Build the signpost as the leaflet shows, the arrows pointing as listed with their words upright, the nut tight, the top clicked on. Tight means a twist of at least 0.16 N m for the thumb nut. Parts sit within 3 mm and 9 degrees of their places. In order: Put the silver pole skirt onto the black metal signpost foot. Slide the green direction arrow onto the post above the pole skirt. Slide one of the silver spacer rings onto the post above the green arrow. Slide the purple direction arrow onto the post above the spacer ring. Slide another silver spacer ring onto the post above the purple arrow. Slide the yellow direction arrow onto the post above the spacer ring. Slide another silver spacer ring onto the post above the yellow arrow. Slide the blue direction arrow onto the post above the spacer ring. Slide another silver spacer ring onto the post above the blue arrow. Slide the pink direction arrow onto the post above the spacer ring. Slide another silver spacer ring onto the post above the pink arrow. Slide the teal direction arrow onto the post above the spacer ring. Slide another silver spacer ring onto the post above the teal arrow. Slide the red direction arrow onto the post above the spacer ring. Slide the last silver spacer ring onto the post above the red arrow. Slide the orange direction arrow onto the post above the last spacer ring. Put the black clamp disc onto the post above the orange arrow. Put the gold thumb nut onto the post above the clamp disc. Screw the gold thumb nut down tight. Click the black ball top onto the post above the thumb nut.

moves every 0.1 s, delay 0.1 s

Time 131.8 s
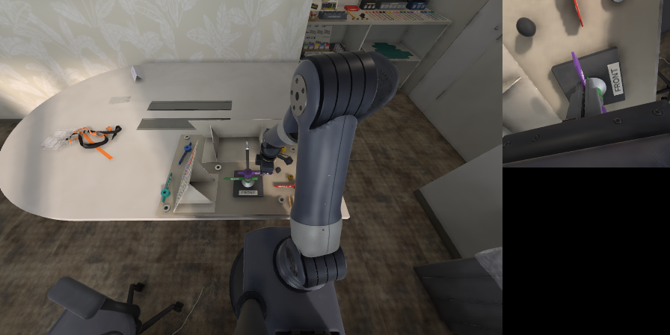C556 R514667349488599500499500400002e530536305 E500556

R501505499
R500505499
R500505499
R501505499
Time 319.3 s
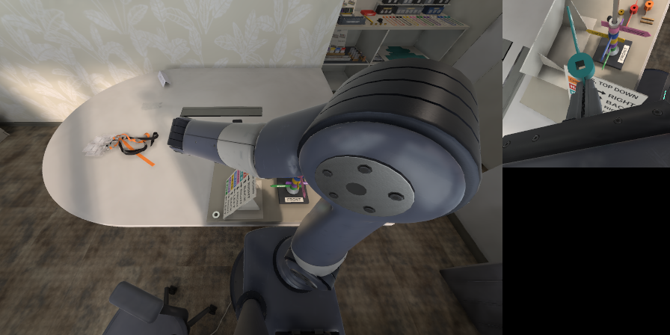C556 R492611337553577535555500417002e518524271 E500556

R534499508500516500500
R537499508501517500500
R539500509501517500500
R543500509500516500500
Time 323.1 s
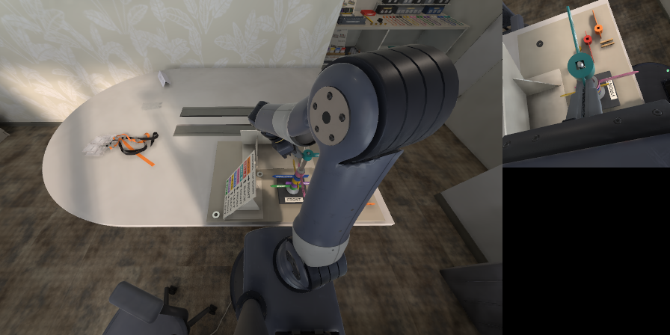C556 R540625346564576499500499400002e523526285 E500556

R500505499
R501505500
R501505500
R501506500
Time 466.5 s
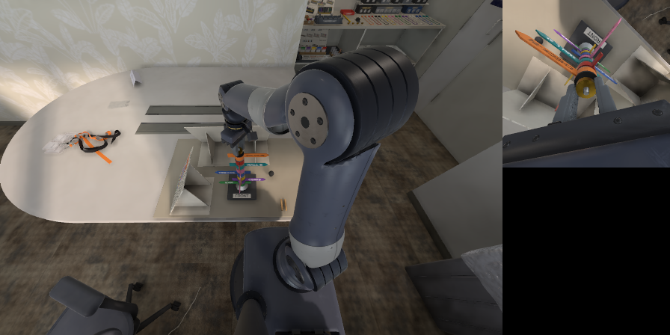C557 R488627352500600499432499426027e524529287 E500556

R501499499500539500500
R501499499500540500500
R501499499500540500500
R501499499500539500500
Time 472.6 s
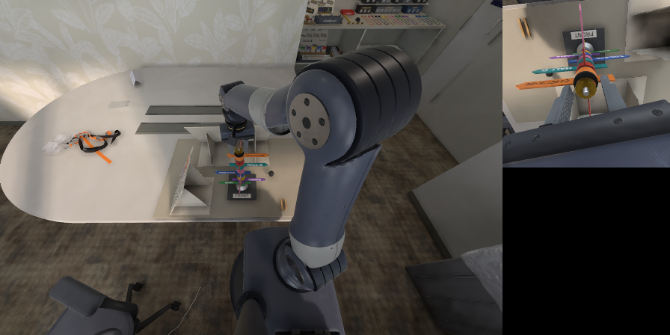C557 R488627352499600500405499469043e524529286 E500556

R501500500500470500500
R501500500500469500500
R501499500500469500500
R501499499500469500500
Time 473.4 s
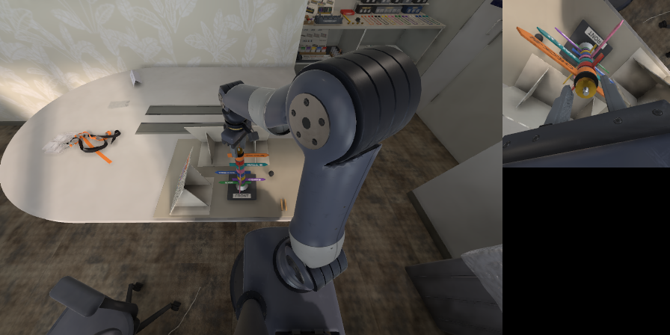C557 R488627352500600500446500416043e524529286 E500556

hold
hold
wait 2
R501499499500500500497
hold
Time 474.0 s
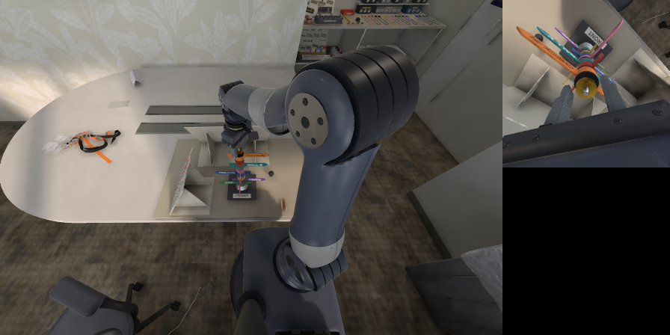C557 R488627352500600499446499416040e524529286 E500556

R501499499500500500497
hold
R501500500500500500497
hold
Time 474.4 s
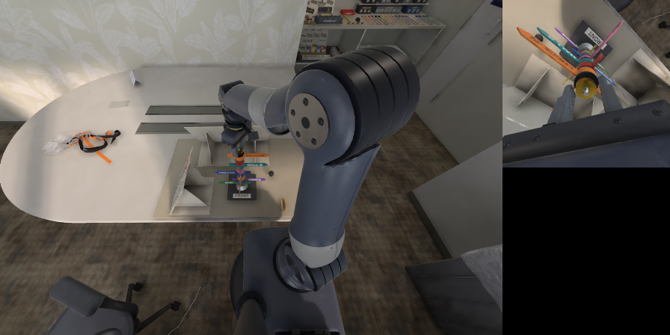C557 R488627352500600499446499416034e524529286 E500556

R501499500500500500497
hold
R500499499500500500497
hold
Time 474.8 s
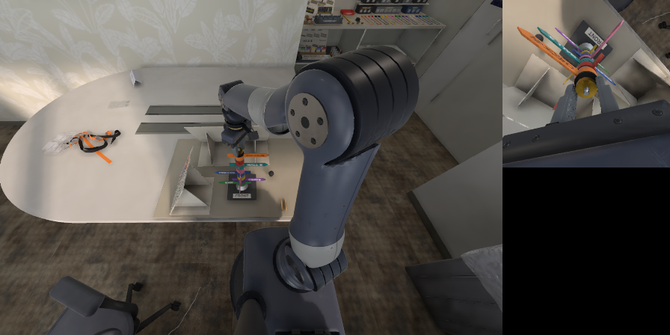C557 R488627352500600499446499416028e524529286 E500556

R501500499500500500497
hold
R501500499500500501497
R501500499500500501497
R501500499500500500500
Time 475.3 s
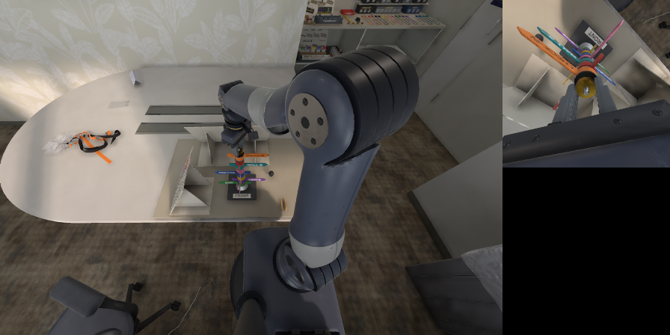C556 R490627352499600499446499416027e525528286 E500556

R501500499500500500497
hold
hold
R501499500500500500497
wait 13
R501499500500509500500
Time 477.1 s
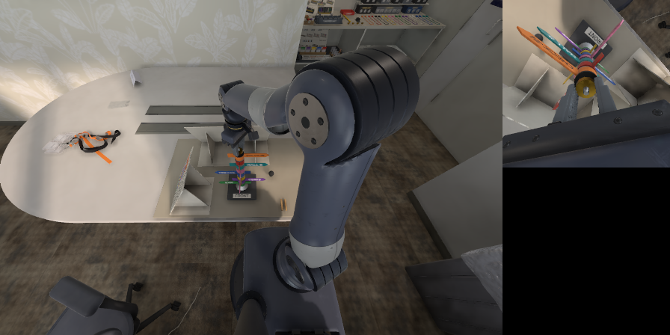C557 R488627352500600499446499416027e524529286 E500556

R501499500500525500500
R501500499500535500500
R501500499500538500500
R501500499500539500500
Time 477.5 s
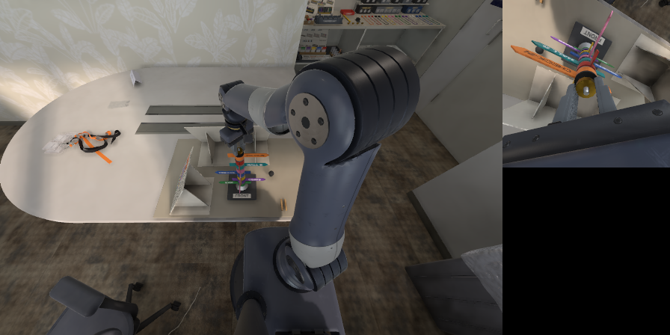C557 R488627352500600500418499443027e524529286 E500556

R501500499500539500500
R501500499500540500500
R501500499500539500500
R501499499500539501500
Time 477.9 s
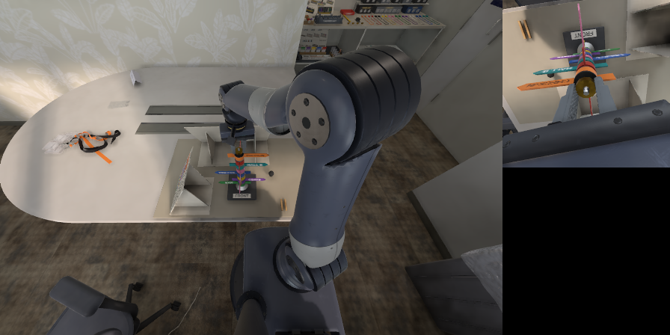C556 R490627352499600500400499498027e526528286 E500556

R501499499500539501500
R501500499499539500500
R501500499499539500500
R501500499500538500500
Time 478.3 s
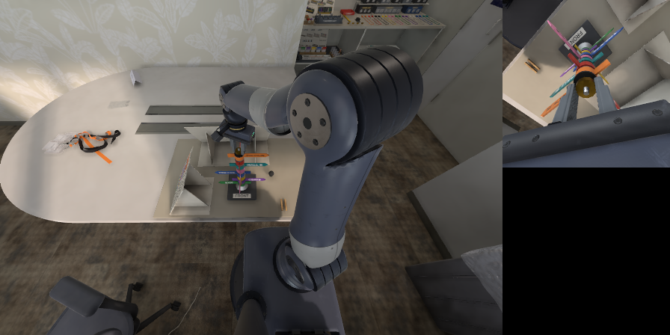C556 R490627352499600500416499554027e526528286 E500556

R501499500500539500500
R501499500500540501500
R501499500500539501500
R501499500500539500500
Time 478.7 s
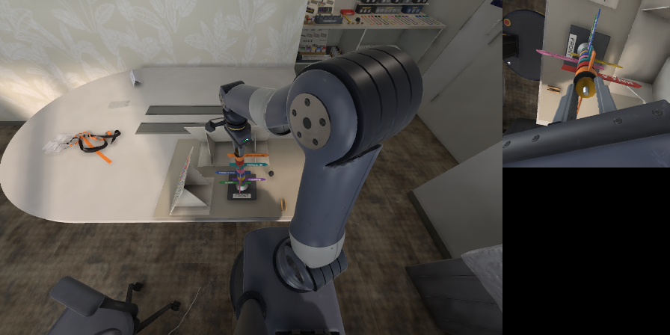C557 R488627352499600500460499592027e524529286 E500556

R501499500500539500500
R501499500500530500500
R501499500500514500500
hold
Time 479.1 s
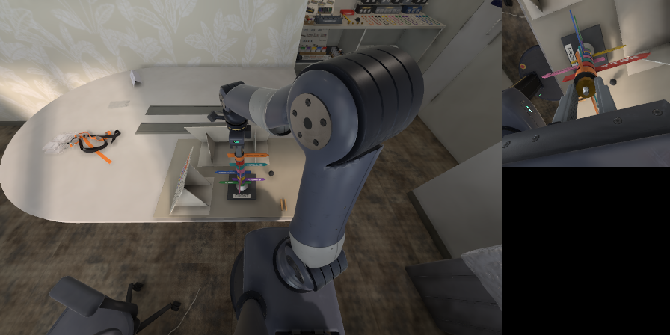C557 R488627352499600501507499600027e524529286 E500556

hold
R501499500500500500516
hold
hold
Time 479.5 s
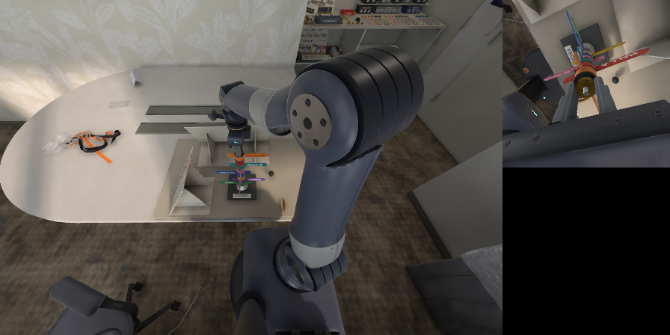C557 R488627352499600501508499600034e524529286 E500556

hold
hold
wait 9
R500500499500500500497
hold
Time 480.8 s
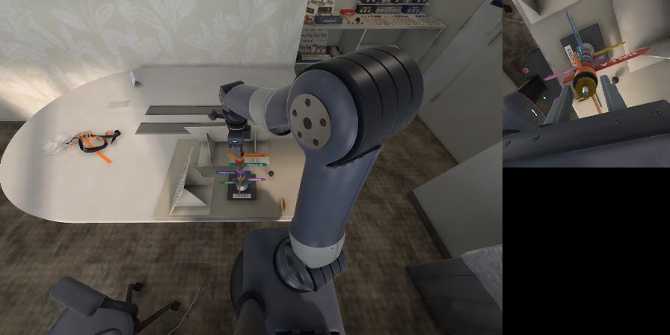C557 R488627352499600501508499600042e524529286 E500556

R501499499500500500497
R501499500500500500497
R501499500500500500497
R501500499500500500497
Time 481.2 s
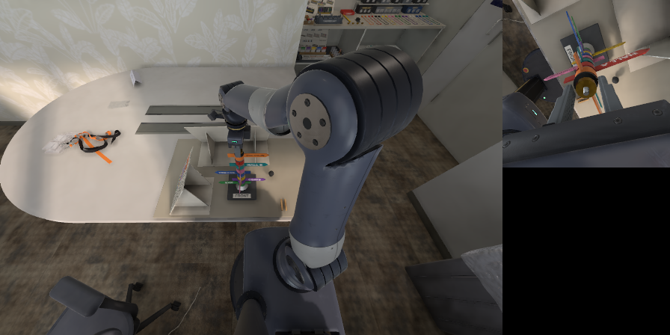C557 R488627352499600501508499600036e524529286 E500556

R501500499500500500497
R501499500500500500497
R501499500500500500497
R501500499500500501497
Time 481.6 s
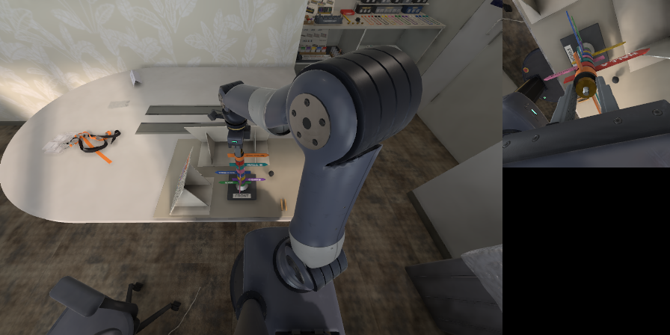C557 R488627352500600501508500600030e524529286 E500556

R501500499500500501497
R501499500500500500497
hold
R501499500500500500497
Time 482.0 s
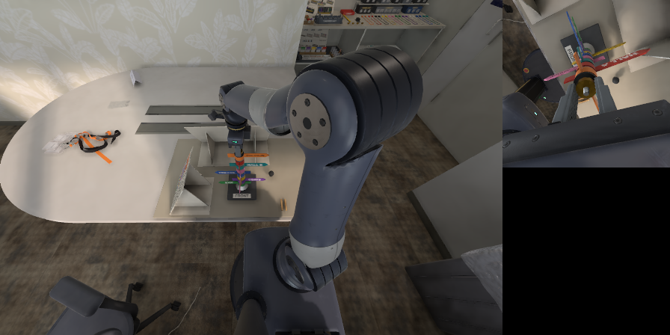C557 R488627352499600500508500600027e524529286 E500556

R501499500501500500497
R501499500501500500497
R501499500500500500500
hold
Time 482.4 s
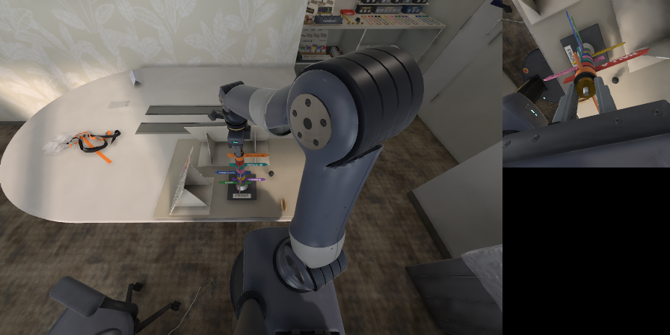C557 R488627352499600501508499600027e524529286 E500556

R501499500500500500497
hold
R501499499
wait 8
R501499499500504500500
R501499499500510500500
R501499499500514500500
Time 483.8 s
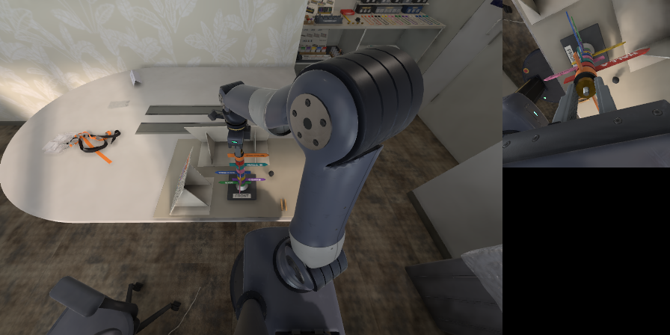C556 R490627352499600501513499599027e526528286 E500556

R501499499500515500500
R501499499500515500500
R501499499500516501500
R501499499500516501500
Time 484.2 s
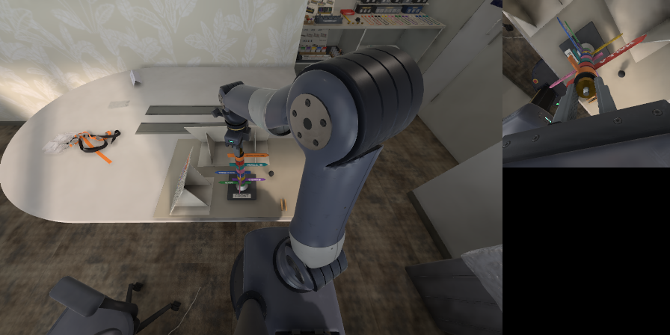C556 R490627352499600501534499594027e526528286 E500556

R501499499500515500500
R501499499499515500500
R501499499499512500500
R501499499500506500500
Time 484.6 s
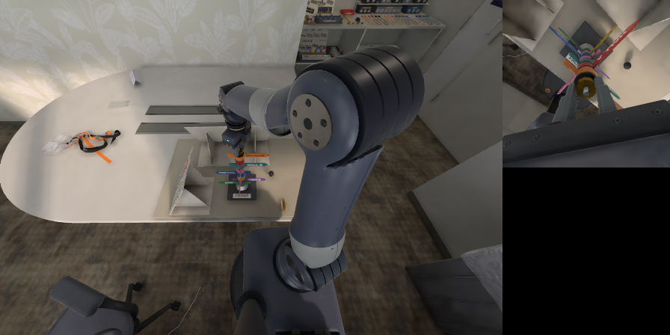C556 R490627352499600501555500584027e526528286 E500556

hold
hold
R501499499500500500515
hold
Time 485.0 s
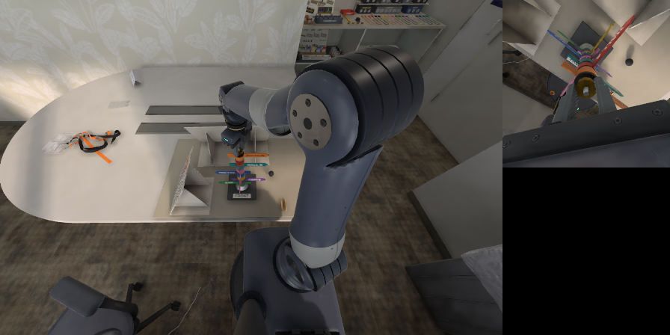C556 R490627352499600501557500582031e526528286 E500556

hold
hold
R501500500
hold
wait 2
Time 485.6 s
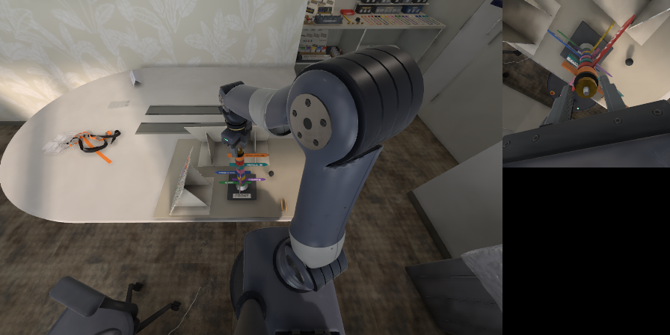C557 R488627352499600501557500582042e524529286 E500556

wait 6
R501499499500493500500
R501499499500481500500
R501500500500472500500
R501500500501470500500
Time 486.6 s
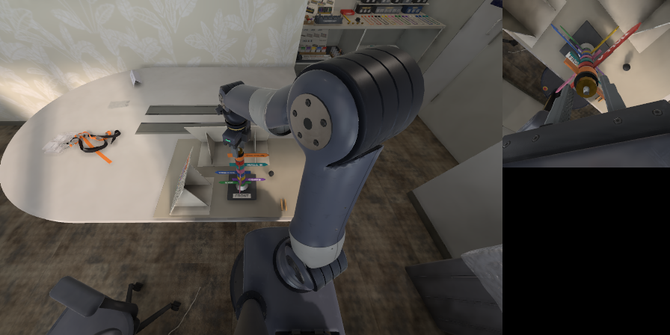C557 R488627352499600501535500593042e524529286 E500556

R500499499501469500500
R500499499500469500500
R501500500500469500500
R501500500500469500500
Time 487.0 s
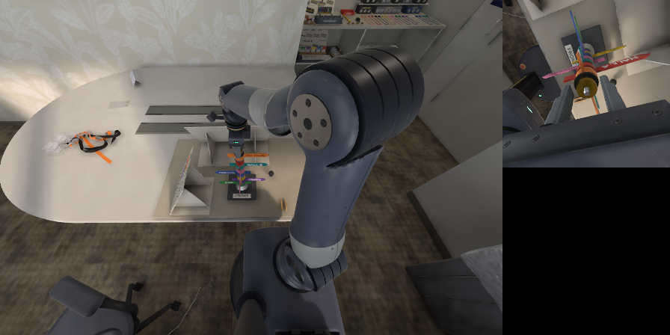C557 R488627352499600501489499599042e524529286 E500556

R501499499500470500500
R501499499500470500500
R501499499501469500500
R501500500501469500500
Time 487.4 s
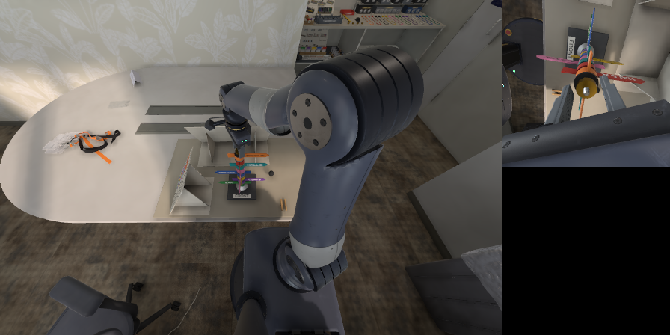C557 R488627352499600501446499584042e524528286 E500556

R501500500500469499500
R501500500500469499500
R501499499500469500500
R501499499500470500500
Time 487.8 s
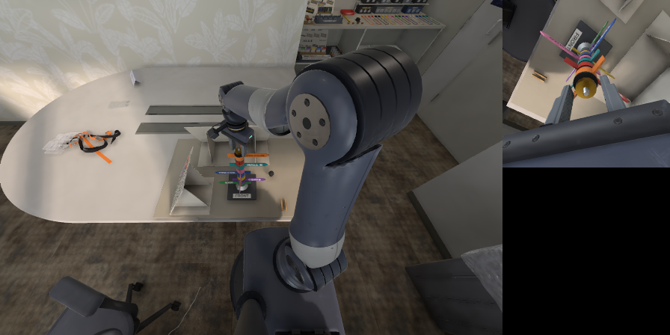C556 R490627352499600501414499551042e526528286 E500556

R501499500500470500500
R501500500501469500500
R501500500501469500500
R501499499500470500500
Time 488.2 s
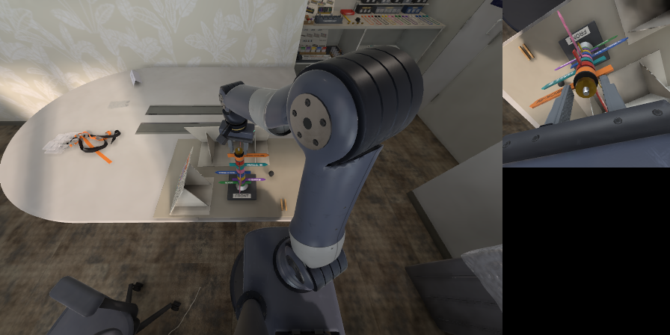C556 R490627352499600501400499507042e526528286 E500556

R501499499500470500500
R501499499500469500500
R501500500500469500500
R500500500500469500500
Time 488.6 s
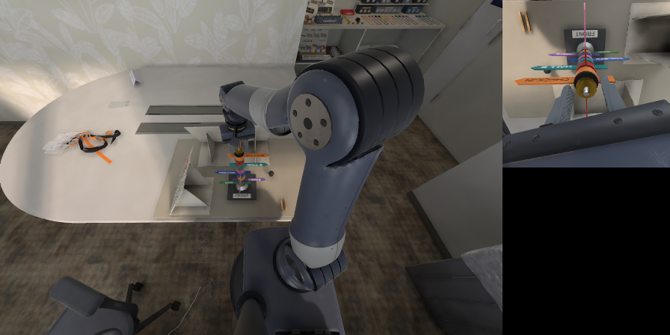C557 R488627352499600500408499461042e524529286 E500556

R501499500501469499500
R501499499501469499500
R501499499500470500500
R501500499500477500500
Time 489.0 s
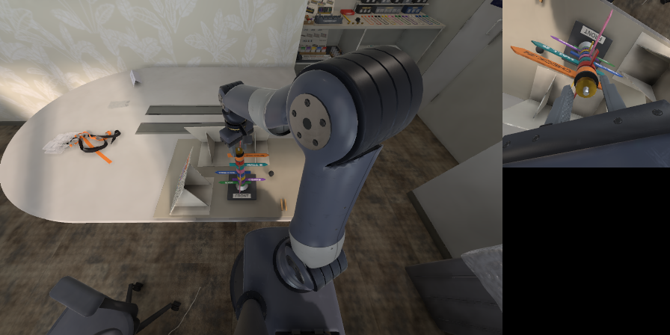C557 R488627352499600501435500424042e524529286 E500556

R501500500500488500500
hold
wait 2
R501499499
hold
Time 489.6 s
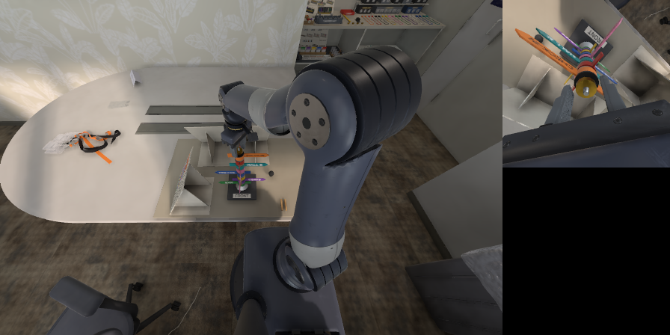C557 R488627352499600500443500418042e524529286 E500556

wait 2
R501500500500500500497
hold
R501499499500500500497
R501499499
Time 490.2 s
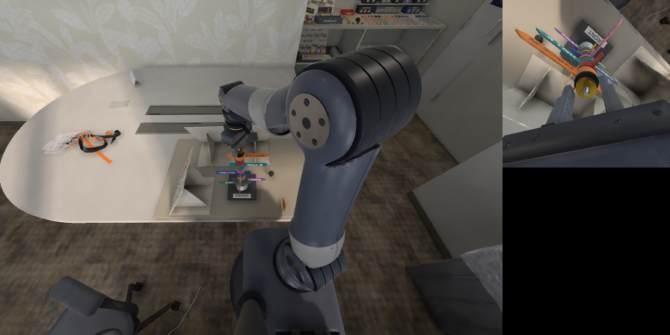C557 R488627352500600500443500418036e524529286 E500556

R501499499500500500497
hold
R501500500500500501497
hold
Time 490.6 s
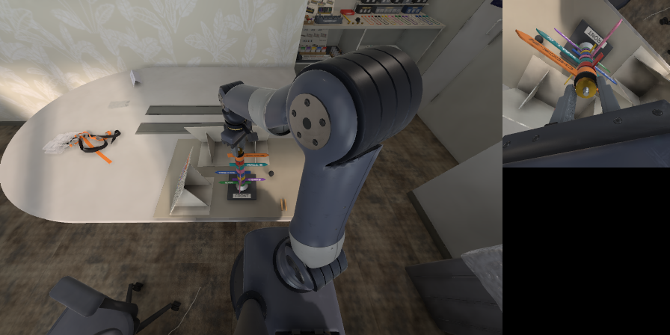C557 R488627352499600500443500418030e524529286 E500556

R501499500500500500497
hold
R501499499501500500497
hold
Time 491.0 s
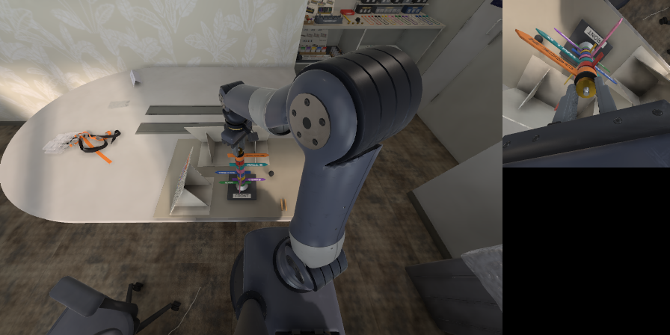C557 R488627352499600501443500418027e524528286 E500556

R501499499500500500497
R501499499500500500497
R501499499500500500497
hold
R501499499500500500497
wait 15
R501499499500509500500
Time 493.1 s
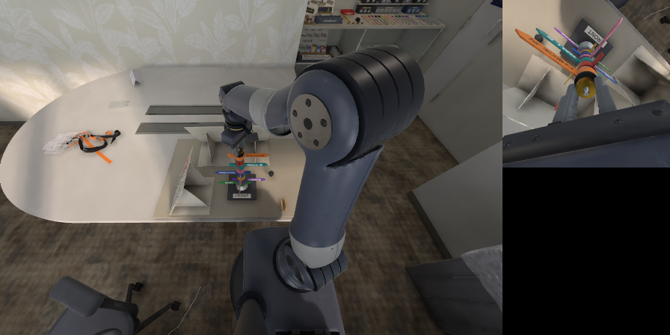C556 R490627352499600501443500418027e526528286 E500556

R501499499500525500500
R500499499499536500500
R500499499499539501500
R500499499500540501500
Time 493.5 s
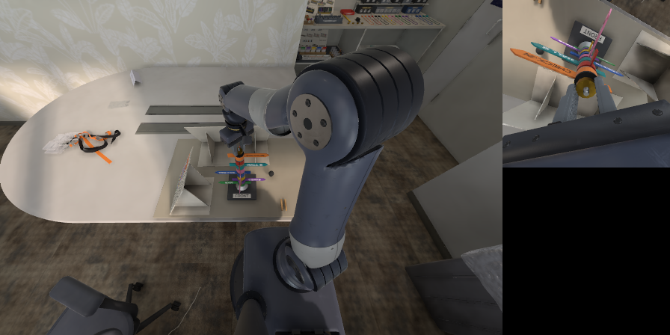C556 R490627352500600500416500446027e526528286 E500556

R501499500500540501500
R501499500500540501500
R501499500500539501500
R501499499500539501500
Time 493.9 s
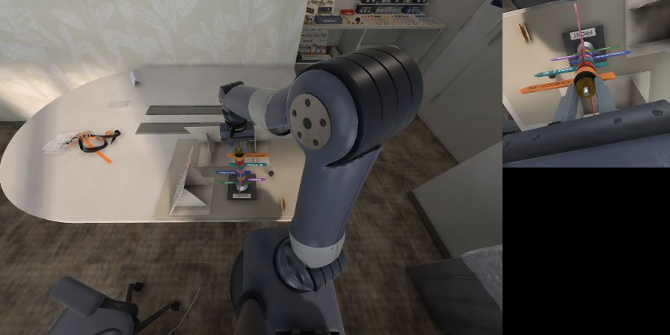C557 R488627352500600501400500503027e524529286 E500556

R501499499499540501500
R501499499499540501500
R501499500500540501500
R501499500500539501500
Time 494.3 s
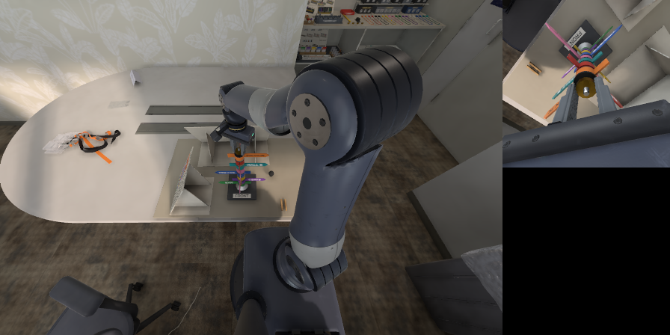C556 R490627352499600500419499559027e526528286 E500556

R501499500500539501500
R501499500500540501500
R501499500500540500500
R501499500500540500500
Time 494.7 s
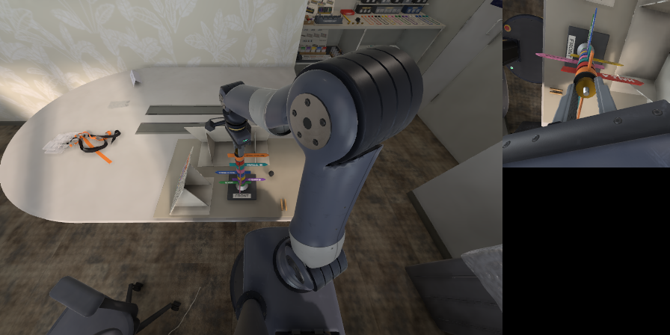C557 R488627352499600501466499594027e524529286 E500556

R501499500500539501500
R501499500500539501500
R501499500500540500500
R501499499500540500500
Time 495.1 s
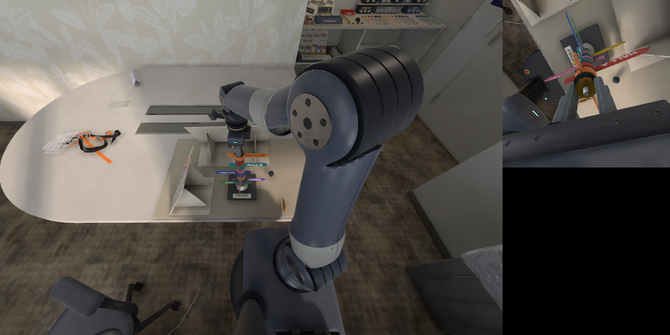C557 R488627352499600501525499597027e524529286 E500556

R501499499500531501500
R501499499500515501500
hold
hold
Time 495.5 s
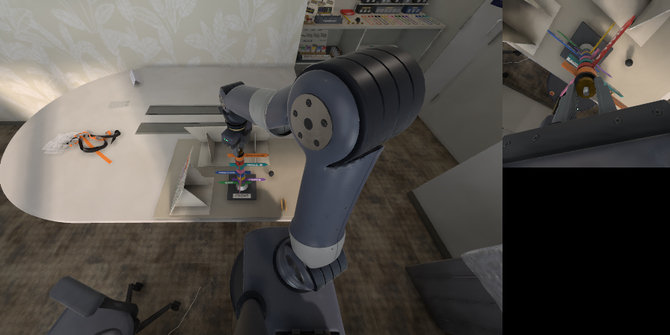C556 R490627352499600501558500582027e526528286 E500556

R501499499500500500515
hold
hold
R501500500
